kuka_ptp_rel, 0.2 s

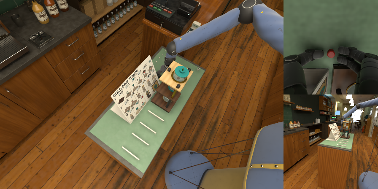R joints 86 43 -126 86 -54 3 -46, 753 -394 858, -7 0 -100, -100 0 7, 36, tips 0 -30 159, 15 28 160, -15 29 161. Torso joints 928. Base. Camera 583 354 1910, 21 -43 -88, -83 -56 8

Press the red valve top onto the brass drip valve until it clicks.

GRIP(26.3)
SET_thumb({thumb_x 0.0, thumb_y 2.5, thumb_z -0.5})
SET_index({index_x 0.0, index_y -2.6, index_z 0.1})
SET_middle({middle_x 0.0, middle_y -2.6, middle_z -0.5})
